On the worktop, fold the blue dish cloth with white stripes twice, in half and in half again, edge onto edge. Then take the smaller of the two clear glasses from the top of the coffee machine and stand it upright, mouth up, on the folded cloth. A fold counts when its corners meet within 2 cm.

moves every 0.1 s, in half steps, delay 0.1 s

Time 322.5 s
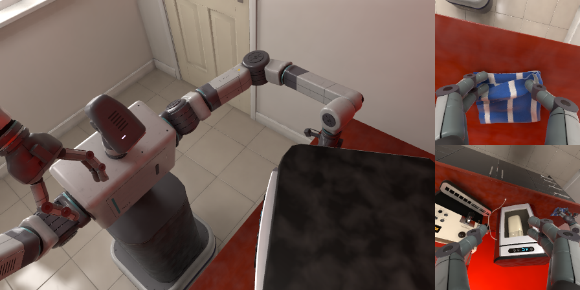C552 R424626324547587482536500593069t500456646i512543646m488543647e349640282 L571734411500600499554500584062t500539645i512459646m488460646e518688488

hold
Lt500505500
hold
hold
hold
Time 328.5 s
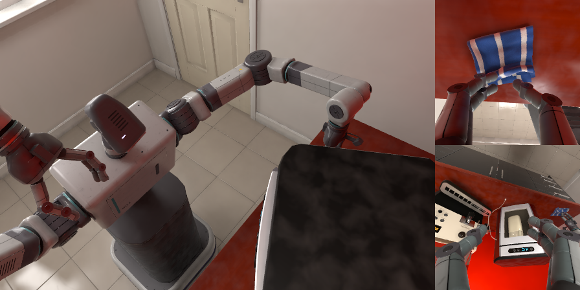C552 R424626324547587482536500593069t500456646i512543646m488543647e349640282 L575723409501600500429501430025t500517645i512475646m488476646e520684484

L504498502502592498500
L504498500500594498500
L502502500500582500500
L500506502500564500500
L500524502500538500500
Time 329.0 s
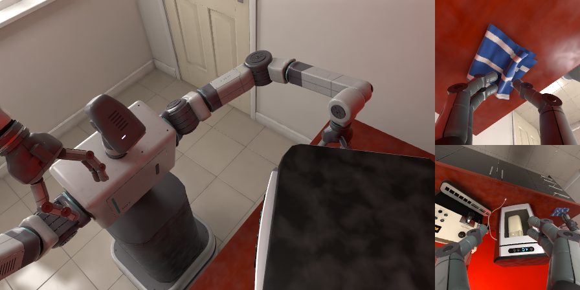C552 R424626324547587482536500593069t500456646i512543646m488543647e349640282 L576723409502600500400502501025t500517645i512475646m488476646e521685484

L500540502e498506502
L502538498500502500500e502502498
L506526495e505500493
L511520493e509500487
L513516493
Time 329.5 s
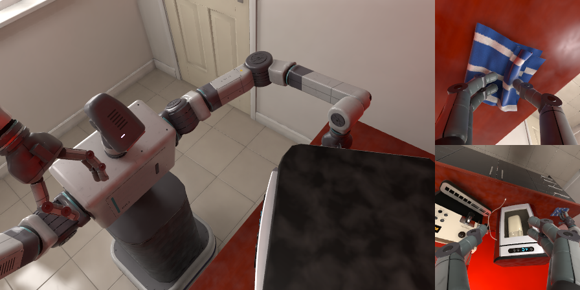C552 R424626324547587482536500593069t500456646i512543646m488543647e349640282 L578732409502600499401502513025t500517645i512475646m488476646e521686484

L510506495
hold
hold
hold
Lt500510500
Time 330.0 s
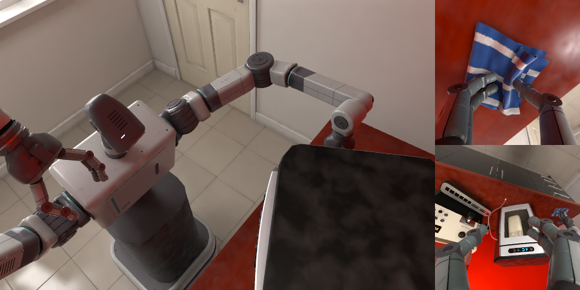C552 R424626324547586482536500593069t500456646i512543646m488543647e349640282 L580734408501600499401501512024t500517645i512476646m488476646e521686482

Lt500515500
hold
hold
hold
hold
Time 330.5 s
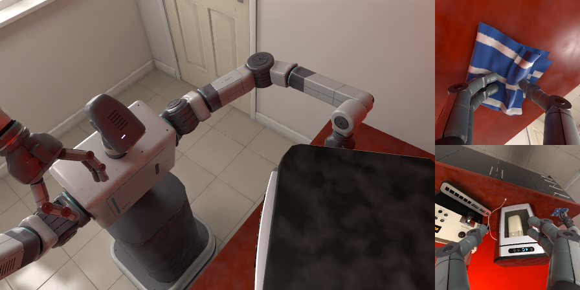C552 R424626323547587482536500593069t500456646i512543646m488543647e349640282 L580734408502600499401502512035t500528644i512476646m488476646e522686482

hold
hold
hold
L496502500502500502500
L498502500503500506500
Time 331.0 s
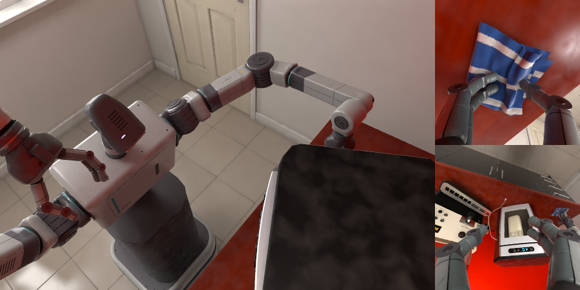C552 R424626324547587482536500593069t500456646i512543646m488543647e349640282 L580734408501600499401501512035t500529644i512476646m488476646e522686482

L498502500
L498502500500500502500
hold
hold
Lt500512501
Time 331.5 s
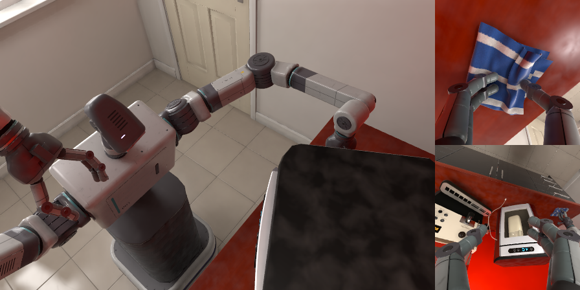C552 R424626324547586482536500593069t500456646i512543646m488543647e349640282 L580734408499600500401499513036t500530645i512477646m488477646e522686481

hold
hold
hold
hold
hold
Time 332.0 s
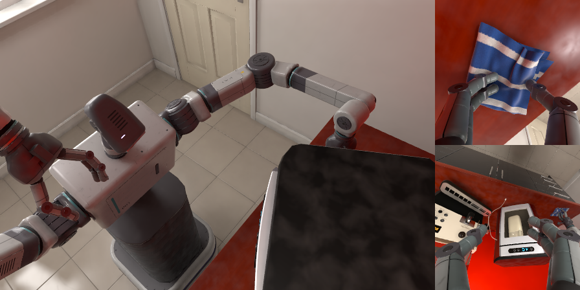C552 R424626324547587482536500593069t500456646i512543646m488543647e349640282 L580734408499600500401499513046t500540646i512477646m488477646e522686481

hold
hold
hold
Lt500509500
hold
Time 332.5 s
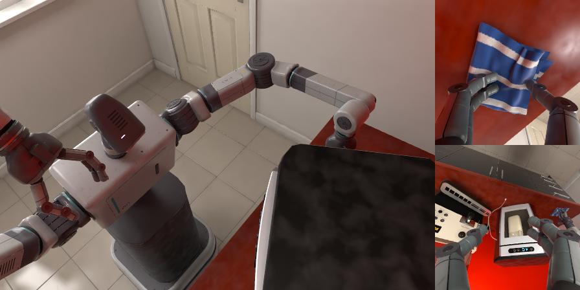C552 R424626324547587482536500593069t500456646i512543646m488543647e349640282 L580734408499600500401499513046t500540646i512477646m488477646e522686481

hold
hold
hold
hold
hold
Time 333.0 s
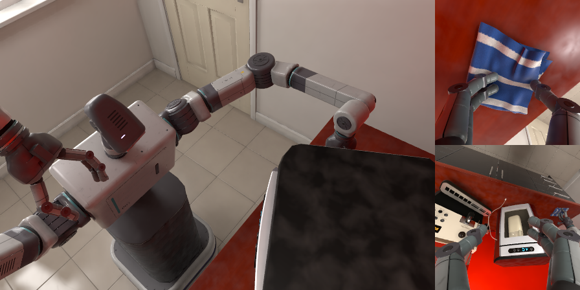C552 R424626324547586482536500593069t500456646i512543646m488543647e349640282 L580734408499600500401499513054t500548646i512477646m488477646e522686481

hold
hold
L496484500
L494464499
L483456486
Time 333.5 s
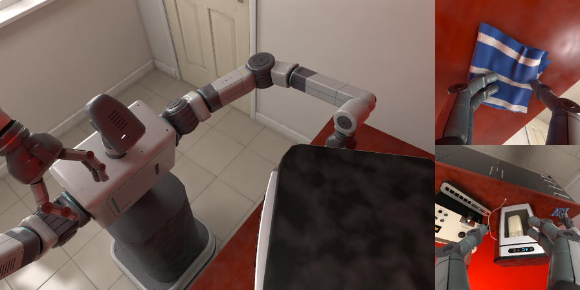C552 R424626324547587482536500593069t500456646i512543646m488543647e349640282 L580732408499600500401499513055t500548646i512476646m488476646e522685481

L471460471500500498500
L467474467
L473484470500500498500
L484492483
hold
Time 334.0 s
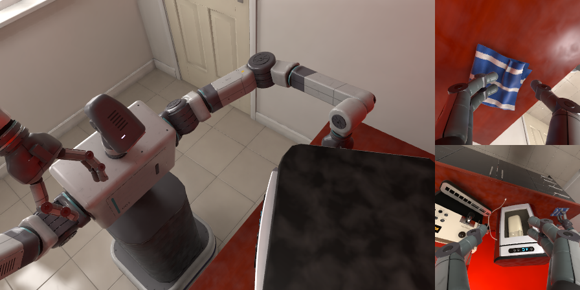C552 R424626323547586482536500593069t500456646i512543646m488543647e349640282 L574725401500600500401500513055t500549646i512476646m488476646e523683479

L496498500
hold
Lt500488500
Lt500479500
Lt500480500
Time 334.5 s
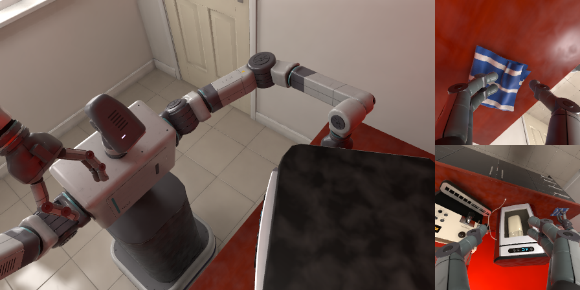C552 R424626324547587482536500593069t500456646i512543646m488543647e349640282 L574725401500600500401500513049t500542646i512476646m488476646e523683479

Lt500483500
hold
Lt500494500
hold
hold
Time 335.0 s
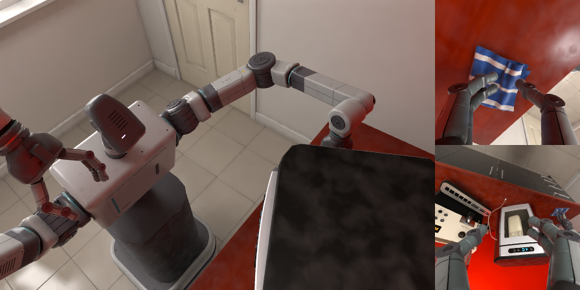C552 R424626324547587482536500593069t500456646i512543646m488543647e349640282 L574726401500600500401500513028t500521646i512476646m488476646e523683479

hold
hold
L489504495500510500500
L481514490500520502500
L479520486500524502500
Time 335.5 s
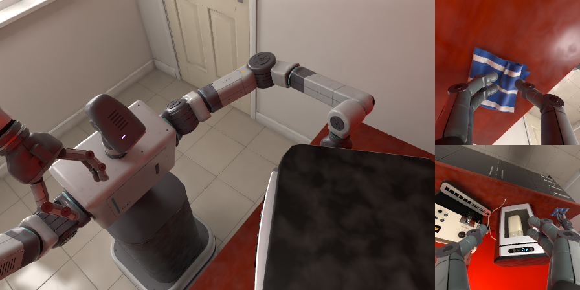C552 R424626324547587482536500593069t500456646i512543646m488543647e349640282 L573727400500600500401500517028t500521646i512476646m488476646e523683479

L483520486500522502500
L493518489500514502500e507494489
L503518492
L509516493
L512518495
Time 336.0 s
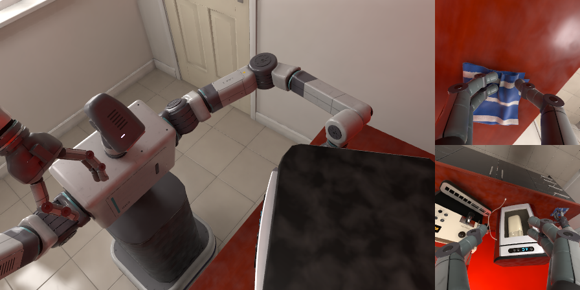C552 R424625324547586482536500593069t500456646i512543646m488543647e349640282 L571732397498600500405498530028t500521646i512476646m488476646e524683477

L508508495
hold
hold
Lt500511500
Lt500515500
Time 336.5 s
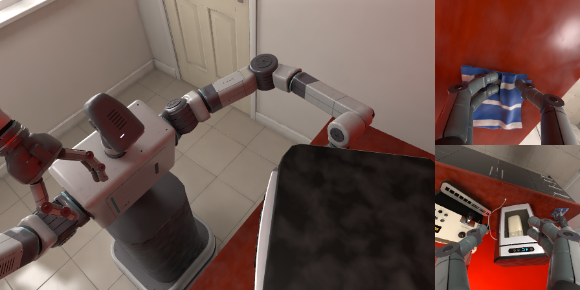C552 R424626324547586482536500593069t500456646i512543646m488543647e349640282 L573734396498600500404498530027t500521646i512476646m488478646e524684476

hold
hold
hold
hold
hold
